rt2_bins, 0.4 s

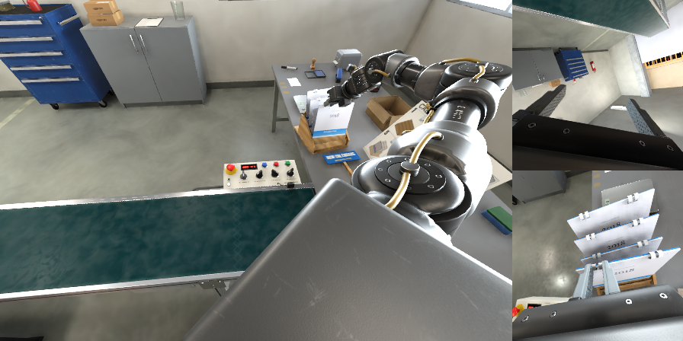R 428 -844 227, 58 -27 -77, -52 -85 -9, 18. L 586 222 384, 96 15 -22, -2 85 52, 110. Base. Head -46 49. Camera 105 -57 688, 46 -47 -75, -72 -70 0

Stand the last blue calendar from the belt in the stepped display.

0 129 123 124 130 126 129 255 128 128 128 128 128 128 0 128 128 128 128 128
